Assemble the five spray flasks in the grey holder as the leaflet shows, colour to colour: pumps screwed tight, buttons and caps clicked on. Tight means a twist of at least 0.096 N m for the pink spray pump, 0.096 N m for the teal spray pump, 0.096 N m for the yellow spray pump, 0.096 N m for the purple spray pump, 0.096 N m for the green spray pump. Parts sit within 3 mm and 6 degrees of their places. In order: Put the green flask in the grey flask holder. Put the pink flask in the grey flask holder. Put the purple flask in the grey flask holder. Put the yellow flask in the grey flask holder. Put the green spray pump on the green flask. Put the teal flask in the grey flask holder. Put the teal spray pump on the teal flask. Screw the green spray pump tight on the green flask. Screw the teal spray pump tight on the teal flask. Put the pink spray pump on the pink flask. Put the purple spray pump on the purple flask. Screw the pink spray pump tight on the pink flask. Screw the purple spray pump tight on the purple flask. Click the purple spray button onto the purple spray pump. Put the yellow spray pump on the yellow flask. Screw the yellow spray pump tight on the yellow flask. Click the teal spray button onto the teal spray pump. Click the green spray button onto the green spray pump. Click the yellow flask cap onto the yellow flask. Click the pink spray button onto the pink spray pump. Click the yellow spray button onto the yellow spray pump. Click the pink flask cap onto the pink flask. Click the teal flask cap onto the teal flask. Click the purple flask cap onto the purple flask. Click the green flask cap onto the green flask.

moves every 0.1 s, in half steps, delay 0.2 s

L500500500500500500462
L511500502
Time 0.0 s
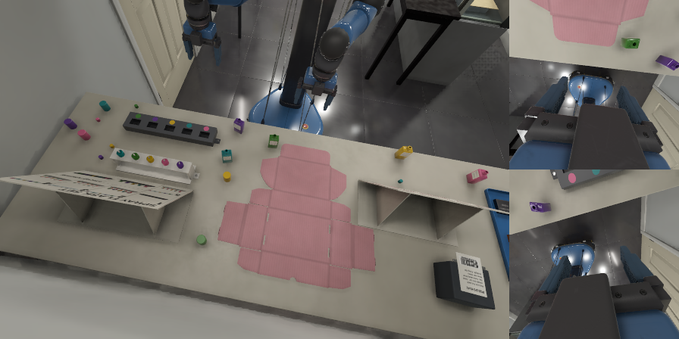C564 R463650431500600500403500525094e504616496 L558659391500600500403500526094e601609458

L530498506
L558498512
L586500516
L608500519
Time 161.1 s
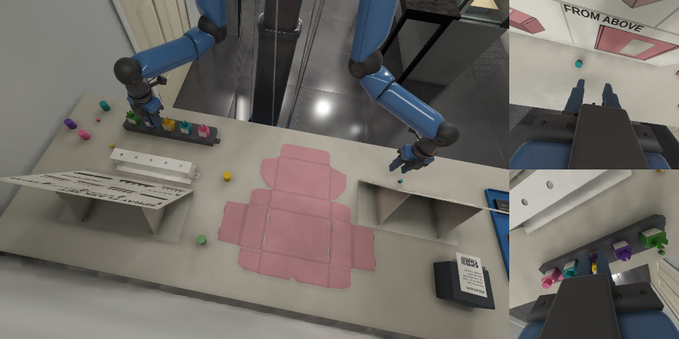C564 R416680385500600499410501543013e472626442 L651696345500600500402500518036e596622401

R463506538503500501500 L522498479
R480508521 L509498490
hold
hold
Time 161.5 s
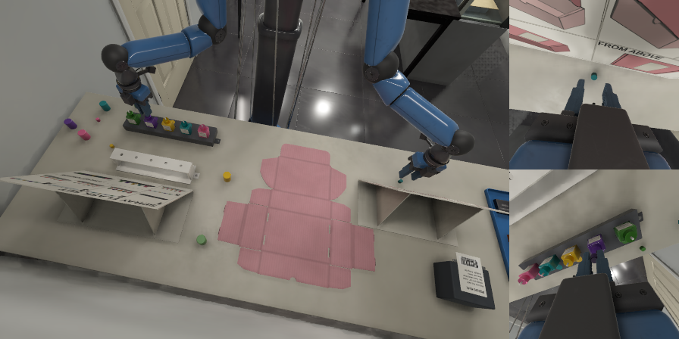C564 R407680394500600500410500543013e472626441 L657696339500600500402500518036e602619395

hold
L502500499
hold
hold
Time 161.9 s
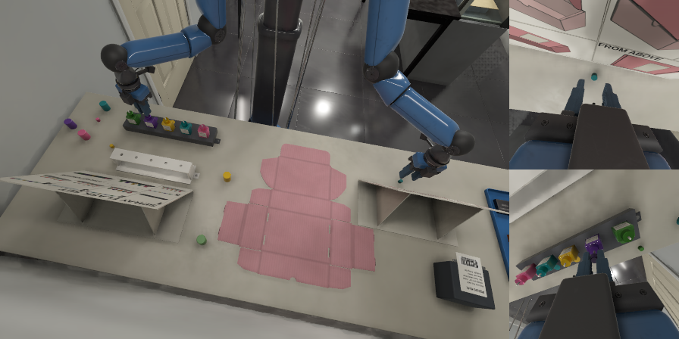C564 R407680394500600500410500543013e472626441 L657696339500600500402500518036e602619395

hold
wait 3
R497500499
hold
hold
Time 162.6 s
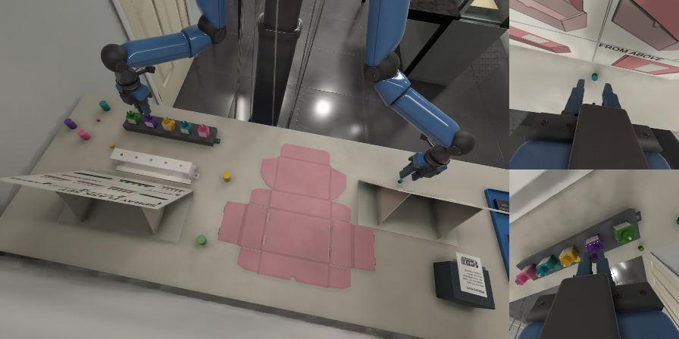C564 R407680394500600500410500543013e472626441 L657696339500600500402500518036e602619395

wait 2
R501504502
R500508500
R500510500
R500512500
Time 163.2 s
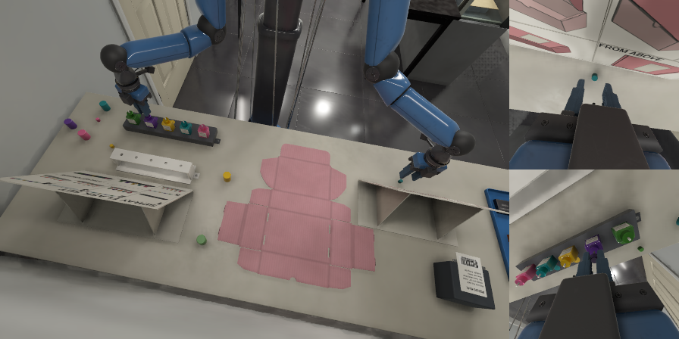C564 R407681394500600500410500543013e472626441 L657696339500600500402500518036e602619395

R500512500
hold
hold
hold
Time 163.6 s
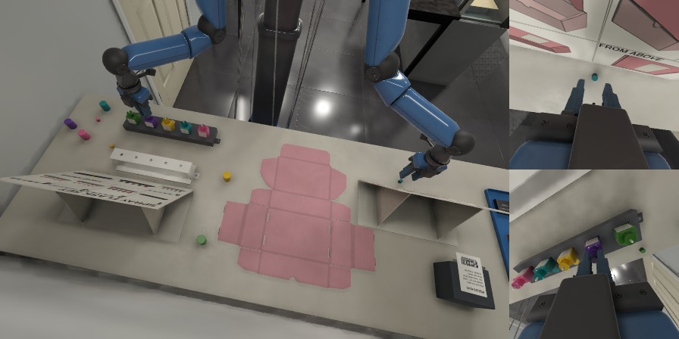C564 R407683394500600500410500543013e472626441 L657696339500600500402500518036e602619395

R498506501 L497514499
R498514501 L496530495
R500516500 L498538494
R500514500 L499538498
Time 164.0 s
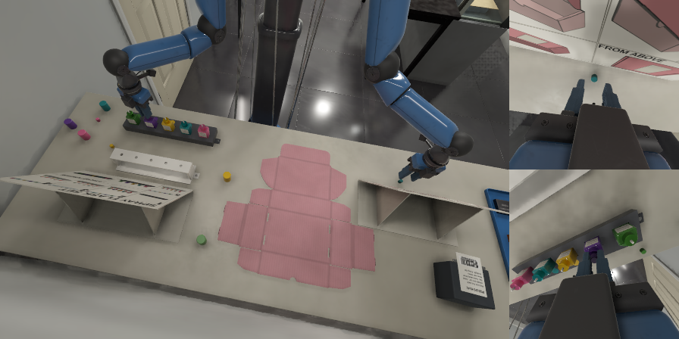C564 R407685394500600500410500543013e471626441 L656699339500600500402500518036e602619394

R500514500 L498532501
L497522499
R498508501 L497510499
R498502501 L497502499502500499471
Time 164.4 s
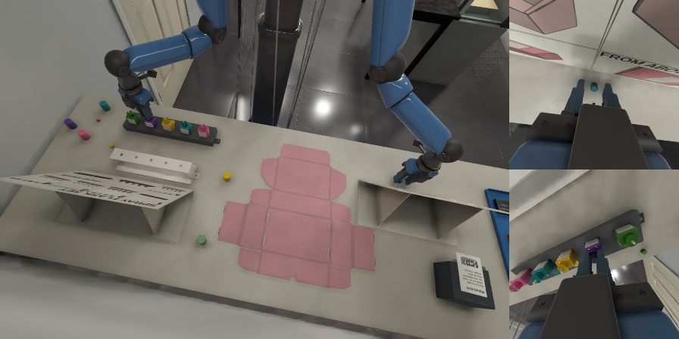C564 R407685394499600500410499543013e472626441 L657707339500600500402500518036e605617392

R500496500
R500492500
R500492500
hold
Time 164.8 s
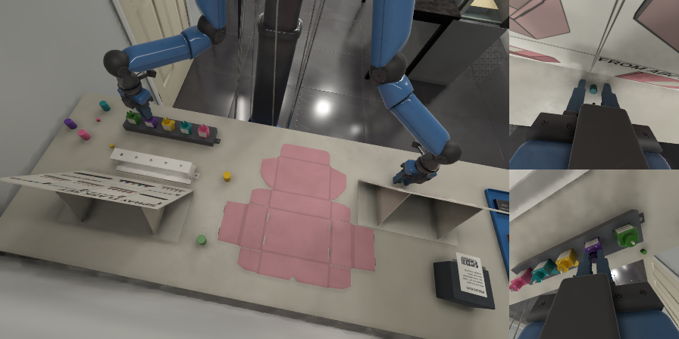C564 R407684394500600500410500543013e472626441 L656707338500600501402500518018e605617391

hold
hold
hold
hold
hold
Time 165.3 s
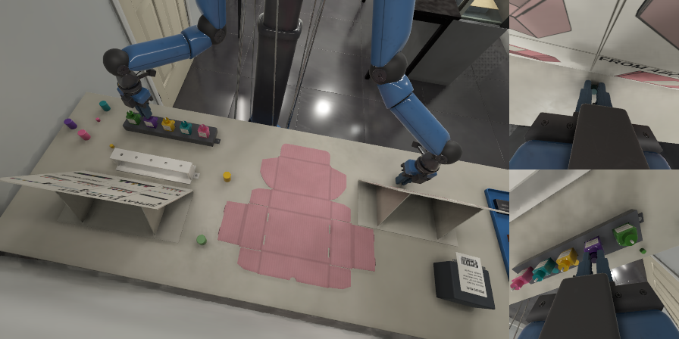C564 R407684394500600500410500543013e472626441 L656707339500600500402500518013e605617391

L500496500
L500480500
L500462500
L498456501
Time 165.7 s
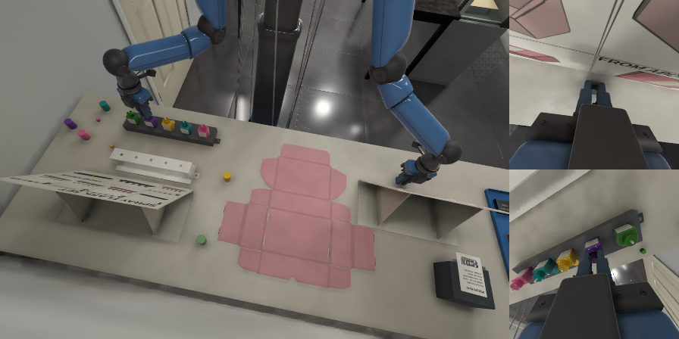C564 R407684394500600500410500543013e472626441 L656707338500600500402500518013e605617391

L500458500
L501474502
hold
L500500500
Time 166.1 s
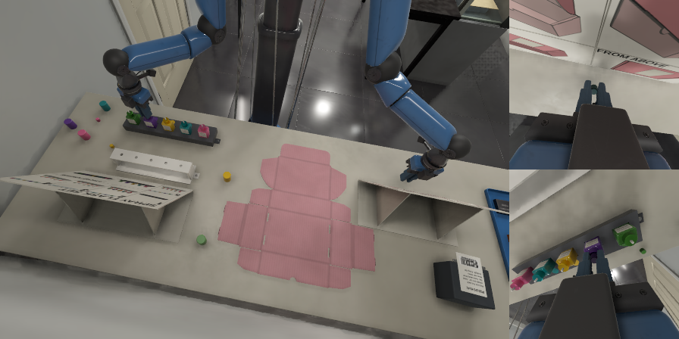C564 R407684394500600500410500543013e472626441 L656698338500600500402500518013e602619394

hold
hold
R500504500
R500506500500500500521
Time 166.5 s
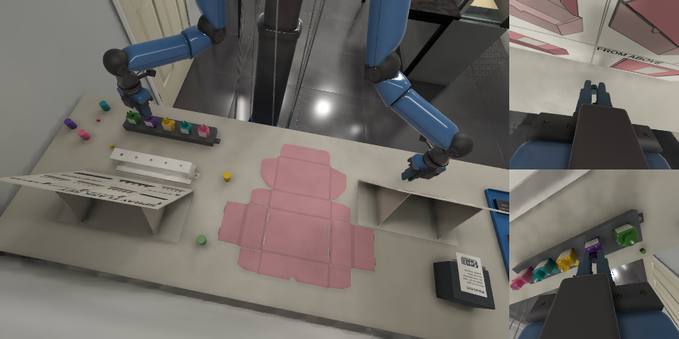C564 R407684394500600500410500543013e472626441 L656697339500600501402500518013e602619394

hold
R500500500
hold
hold
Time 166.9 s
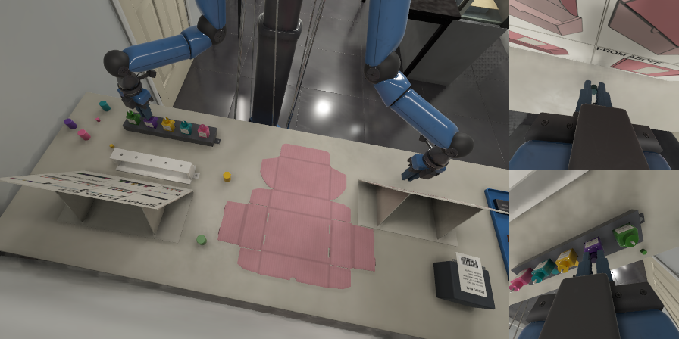C564 R407685394500600500410500543013e472626441 L656697339500600501402500518013e602619394

hold
hold
hold
R497482503
R493466509
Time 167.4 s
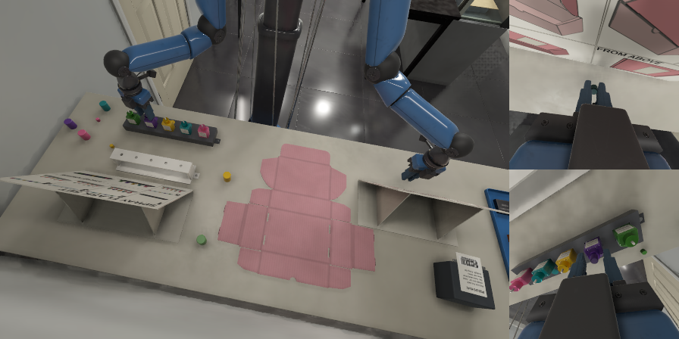C564 R407685394500600500410500543034e472626441 L656697339500600501402500518013e602619394

R480466525500500500505
R463476544
R446498561
R434520575
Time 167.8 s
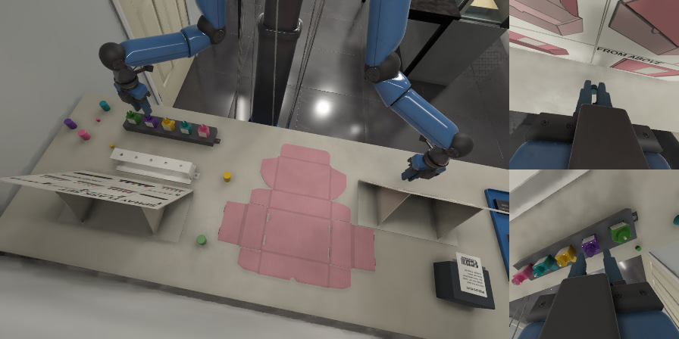C564 R404679398500600500410500543034e471626440 L656697339500600501402500518013e602619394

R430536580500500500505
R433546577500500500497
R445554562
R460556547503500501500
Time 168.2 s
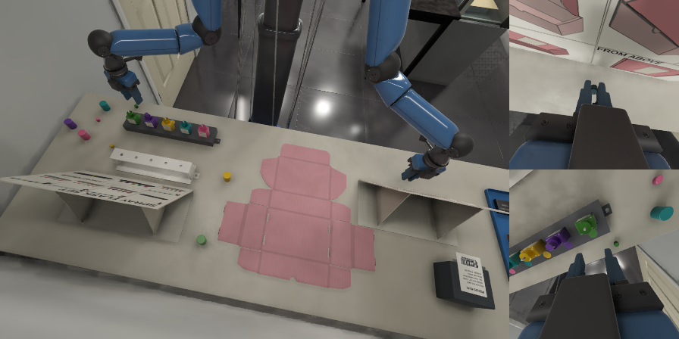C564 R390684414501600499410501543039e465626439 L656697339500600500402500518013e602619394

R477548528503500501507
R491534510
R499518503
hold
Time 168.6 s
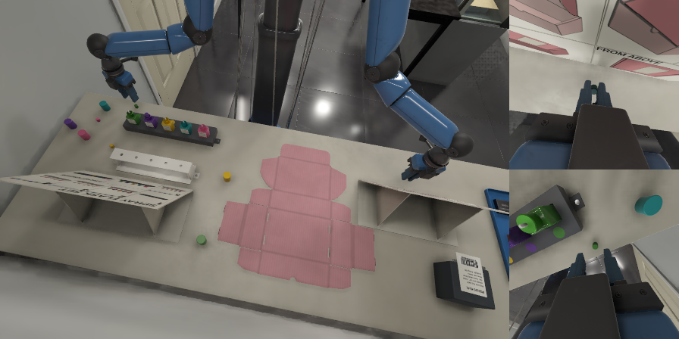C564 R382695423501600500410501543036e460626438 L656697339500600500402500518013e602619394

R500500500
hold
hold
R501514502
R503530501
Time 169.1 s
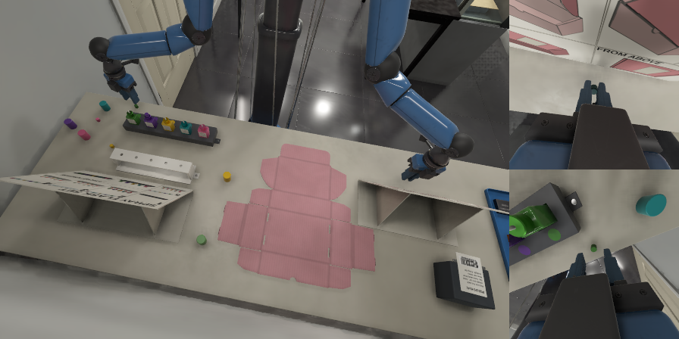C564 R382696423500600500410500543036e460626438 L656697339500600501402500518013e602619394

R504538500
R502538499
R500532500
R498522501
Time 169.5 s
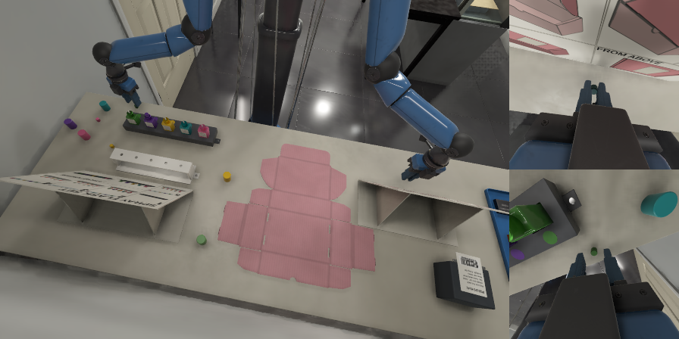C564 R383703423500600500410500543036e459625438 L656697339500600501402500518013e602619394

R500512500
R500502500
hold
R501500502500500500471
